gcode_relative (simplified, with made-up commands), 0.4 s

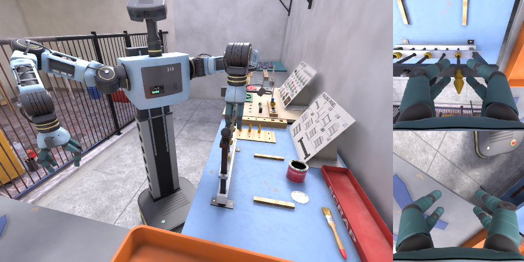R 272 -459 222, 0 0 -100, 18 98 0, 59, tips 19 -38 131, 19 37 131, -19 37 131, -19 -37 131. L 523 83 327, 1 0 -100, 68 -73 1, 29, tips 18 22 131, 19 -23 131, -19 -23 131, -19 23 131. Base. Camera 970 -341 618, -76 45 -47, 53 85 -3

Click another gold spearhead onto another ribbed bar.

T1 G91 G1 X0.3 Y0.0 Z-0.1 A0.0 B0.0 C0.0 S59.2
T2 G91 G1 X-5.0 Y9.9 Z45.9 A0.0 B0.0 C0.0 S29.0
